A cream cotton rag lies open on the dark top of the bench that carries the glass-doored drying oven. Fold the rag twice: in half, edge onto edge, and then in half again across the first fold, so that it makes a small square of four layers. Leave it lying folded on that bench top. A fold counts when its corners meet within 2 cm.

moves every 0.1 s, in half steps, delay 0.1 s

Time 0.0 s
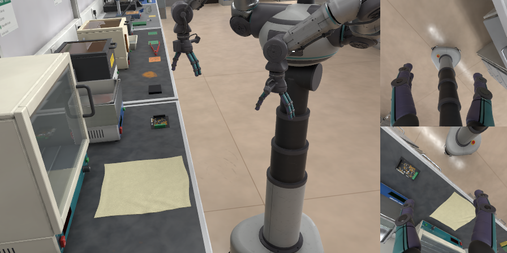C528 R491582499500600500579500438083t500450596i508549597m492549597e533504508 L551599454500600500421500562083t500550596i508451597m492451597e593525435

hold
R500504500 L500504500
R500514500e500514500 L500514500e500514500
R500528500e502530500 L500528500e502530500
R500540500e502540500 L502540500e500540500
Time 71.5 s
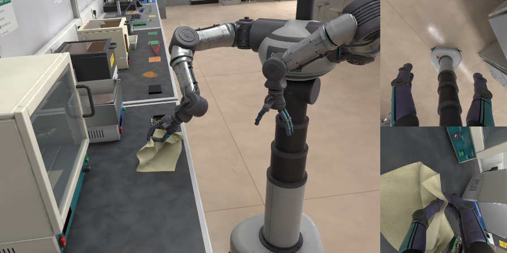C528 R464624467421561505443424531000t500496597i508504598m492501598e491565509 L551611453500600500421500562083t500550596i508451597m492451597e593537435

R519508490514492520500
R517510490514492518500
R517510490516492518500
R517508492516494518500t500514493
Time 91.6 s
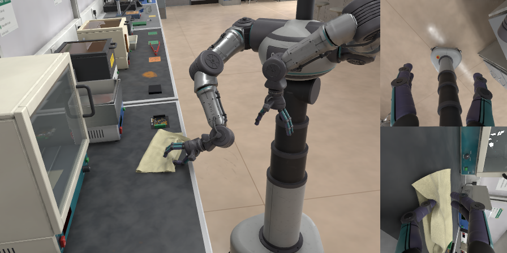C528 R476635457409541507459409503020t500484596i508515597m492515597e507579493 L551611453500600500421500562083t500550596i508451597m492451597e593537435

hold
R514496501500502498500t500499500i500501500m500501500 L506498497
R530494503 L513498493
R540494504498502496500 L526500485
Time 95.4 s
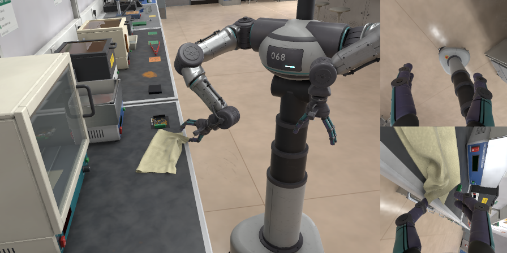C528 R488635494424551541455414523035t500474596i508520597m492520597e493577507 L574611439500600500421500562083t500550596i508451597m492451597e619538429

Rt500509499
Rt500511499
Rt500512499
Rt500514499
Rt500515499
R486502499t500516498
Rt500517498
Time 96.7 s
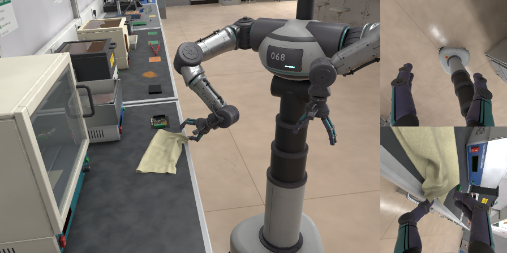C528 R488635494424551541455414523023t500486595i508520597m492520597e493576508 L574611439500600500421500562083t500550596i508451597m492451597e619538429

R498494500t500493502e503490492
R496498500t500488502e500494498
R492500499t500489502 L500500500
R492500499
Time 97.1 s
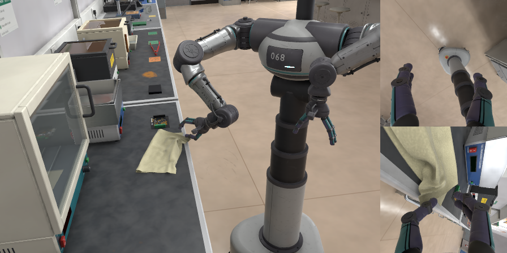C528 R487634494424550541456414523025t500483595i508520597m492520597e493574507 L574611439500600500421500562083t500550596i508451597m492451597e620538429

hold
R498498502
hold
R500500500
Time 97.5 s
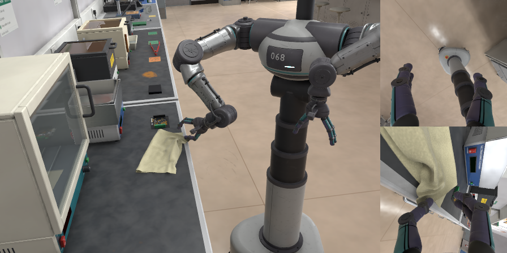C528 R486634494424550541456413523029t500479596i508520597m492520597e493574507 L574611438500600500421500562083t500550596i508451597m492451597e619538429

hold
R498502502
R492502503
R492506503
R496508502
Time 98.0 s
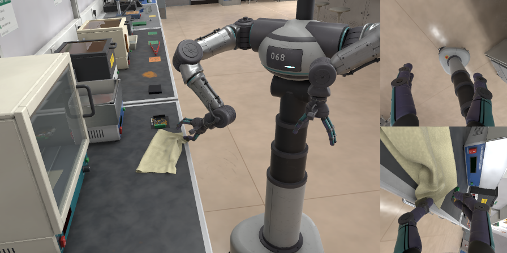C528 R485635494424550541456413523029t500479596i508520597m492520597e493574508 L574611438500600500421500562083t500550596i508451597m492451597e619538429

R500508500
hold
R504500502
R507500507
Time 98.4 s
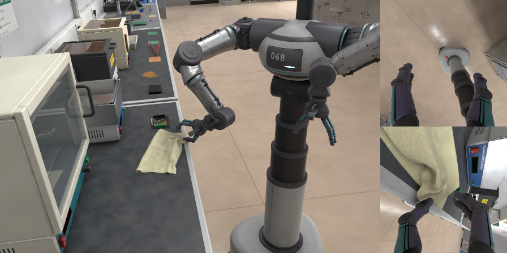C528 R485636495424550541456413523029t500479596i508520597m492520597e493575507 L574611438500600500421500562083t500550596i508451597m492451597e619538429

R507500511
R507498511
R509498509
R509500509e495510512
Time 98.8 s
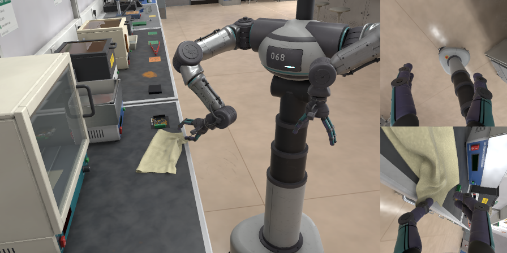C528 R487636496424550541456413523029t500479596i508520597m492520597e493575508 L574611438500600500421500562083t500550596i508451597m492451597e619538429

R509494511498500498500e490508519
R509484511497498494500e488498521
R513484509495498491500e488498523
R519494510493498489500e490506523
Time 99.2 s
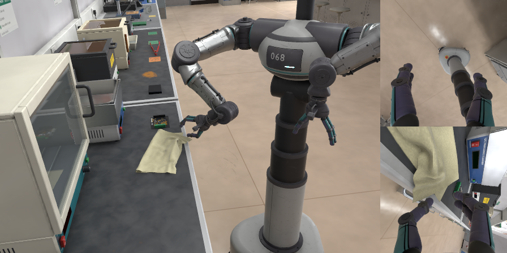C528 R489634498425553539453415524030t500479596i508520597m492520597e491576511 L574611438500600500421500562083t500550596i508451597m492451597e619538429

R523504510493496487500e492514523
R523512508495496487500e496520518
R516518504e501522510
R510524501498500498500
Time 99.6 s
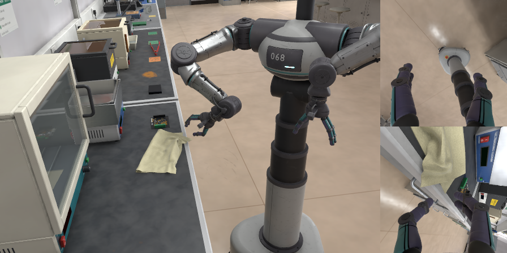C528 R493636500429561535445421527030t500479596i508520597m492520597e489578516 L574611439500600500421500562083t500550596i508451597m492451597e619538429

R504522498
hold
hold
Rt500501500
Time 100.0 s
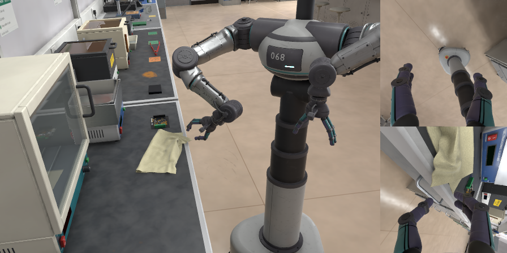C528 R494639500429561535445421527030t500479596i508520597m492520597e490581515 L574611438500600500421500562083t500550596i508451597m492451597e619538429

R497502494t500504500i500496500m500496500
R495506487t500504499i500498500m500497500
R494508483t500508498i500494499m500493499
R492506483t500501500i500498500m500498500
R492504481t500503500i500498500m500498500
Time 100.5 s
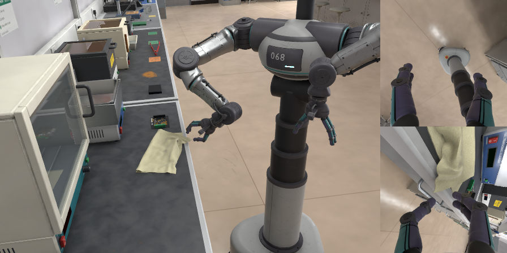C528 R493640498429561535445421527022t500484595i508517596m492517597e491581514 L574611438500600500421500562083t500550596i508451597m492451597e619538429

R492500479t500498501i500501501m500501501
R492498481m500501500
R495496487
hold
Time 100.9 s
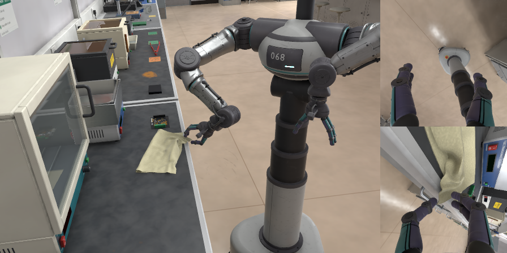C528 R491640493429561535445421527020t500484596i508516597m492516597e492581512 L574611438500600500421500562083t500550596i508451597m492451597e619538429

R498498500t500499500
Rt500502500i500497500m500498500
Rt500505500i500494500m500495500
Rt500505500
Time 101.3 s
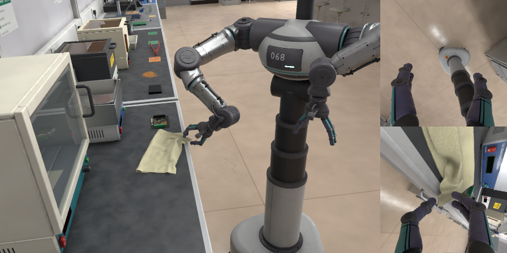C528 R491640493429561535445421527021t500484596i508516597m492516597e492581512 L574611438500600500421500562083t500550596i508451597m492451597e619538429

Rt500505500i500494500m500495500
Rt500505500i500494500m500495500
Rt500505500i500494500m500495500
Rt500505500i500494500m500495500
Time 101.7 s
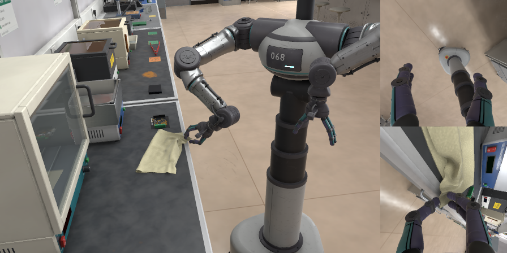C528 R491640493429561535445421527007t500491596i508508597m492510597e492581512 L574611438500600500421500562083t500550596i508451597m492451597e619538429

Rt500505500i500494500m500495500
Rt500505500i500494499m500495500
Ri500493499m500495500
Rt500500499m500494500
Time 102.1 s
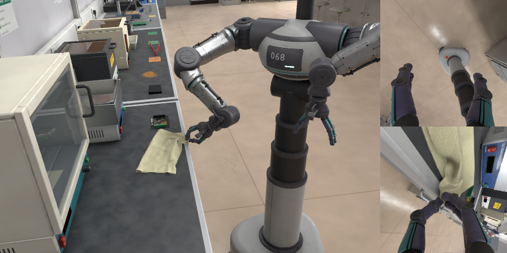C528 R491640493429561535445421527000t500495597i508503598m492505597e492581512 L574611438500600500421500562083t500550596i508451597m492451597e619538429

R500500500m500494499
Rt500505498i500496498m500497498
Rt500511496i500494497m500495497
Rt500514494i500491495m500493496
Rt500513493m500491495
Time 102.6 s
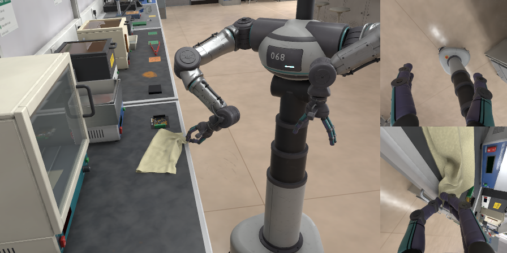C528 R491640493429561535445421527000t500495597i508501597m492502597e492581512 L574611438500600500421500562083t500550596i508451597m492451597e619538429

Rt500509496i500494497m500494497
Rt500508496i500495497m500495497
Rt500507497i500496498m500496498
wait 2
R497486506502498502500
R495472510502494504500
R488466515502492504500
R484468520502488504500e483482526
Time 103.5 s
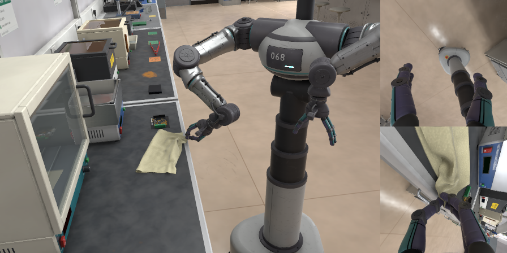C528 R490637494428560534446420526000t500496597i508501597m492503597e491579512 L574611438500600500421500562083t500550596i508451597m492451597e619538429

R475472524502486504500i500495498m500495498
R469476525502484504500
R467480525502484504500
R468482523502484504500i500494497
